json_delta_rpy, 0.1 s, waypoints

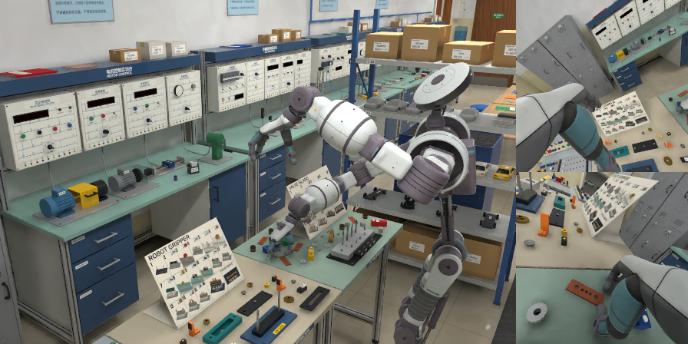R 653 176 4, -9 9 -99, 70 71 0, 18, tips 24 31 133, 25 85 135, 8 54 93. L 530 598 644, 0 0 -100, -100 0 0, 119, tips 21 14 152, 30 -130 154, 6 -130 154. Base. Camera -56 2101 1169, 37 -86 -34, -92 -40 0

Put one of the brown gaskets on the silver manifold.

{"right": {"position": {"x": 0.3, "y": -1.0, "z": -4.5}, "rotation": {"roll": -0.5, "pitch": -0.3, "yaw": -0.5}, "thumb": {"thumb_x": -0.1, "thumb_y": -0.1, "thumb_z": 0.0}, "index": {"index_x": 0.0, "index_y": -0.5, "index_z": 0.1}, "middle": {"middle_x": 0.0, "middle_y": 0.1, "middle_z": 0.3}}, "left": {"position": {"x": 0.2, "y": -0.3, "z": 0.6}, "rotation": {"roll": -0.1, "pitch": 0.1, "yaw": 0.1}}, "base": {"forward": 0.2, "left": 0.2, "turn_left": 0.0}}
